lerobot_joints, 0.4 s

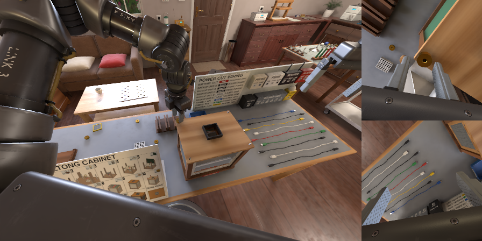R joints 142 33 -132 89 -84 41 132, 521 -361 1232, 0 0 -100, 0 100 0, 110. L joints 122 12 -118 111 -60 22 -34, 472 101 1057, 0 0 -100, -66 -75 0, 38. Torso joints 764. Base. Head 12 50. Camera 126 15 1455, 63 13 -77, 21 -98 0
{"right_j1.pos": 142.0, "right_j2.pos": 33.2, "right_j3.pos": -131.6, "right_j4.pos": 89.2, "right_j5.pos": -84.2, "right_j6.pos": 41.4, "right_j7.pos": 132.1, "right_grip.pos": 100, "left_j1.pos": 121.8, "left_j2.pos": 12.3, "left_j3.pos": -118.1, "left_j4.pos": 111.4, "left_j5.pos": -59.6, "left_j6.pos": 21.6, "left_j7.pos": -34.1, "left_grip.pos": 35, "t1.pos": 763.8, "forward.pos": 0.0, "left.pos": 0.0, "turn_left.pos": 0.0, "pan.pos": 11.9, "tilt.pos": 50.1}

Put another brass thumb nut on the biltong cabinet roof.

{"right_j1.pos": 142.1, "right_j2.pos": 33.3, "right_j3.pos": -131.6, "right_j4.pos": 89.2, "right_j5.pos": -84.3, "right_j6.pos": 41.4, "right_j7.pos": 132.1, "right_grip.pos": 100, "left_j1.pos": 124.5, "left_j2.pos": 25.5, "left_j3.pos": -121.4, "left_j4.pos": 120.0, "left_j5.pos": -61.6, "left_j6.pos": 19.2, "left_j7.pos": -31.8, "left_grip.pos": 38, "t1.pos": 763.3, "forward.pos": -0.1, "left.pos": 0.0, "turn_left.pos": 0.0, "pan.pos": 11.8, "tilt.pos": 50.1}
